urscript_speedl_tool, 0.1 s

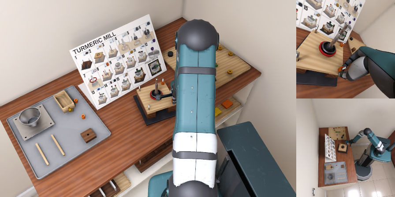R 106 944 742, 0 100 2, 6 -2 100, 5, tips 16 32 125, 16 59 125, 6 44 66. Base. Camera 1029, -1 78 62, 100 1 0

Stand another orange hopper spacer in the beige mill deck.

speedl(in_tool([0.000, 0.000, 0.000, 0.00, 0.00, 0.00]), a=5)
rq_move(223)
set_thumb([-0.001, -0.026, 0.002])
set_index([-0.009, 0.035, 0.002])
set_middle([0.000, 0.000, 0.012])
set_base([0.000, 0.000, 0.00])
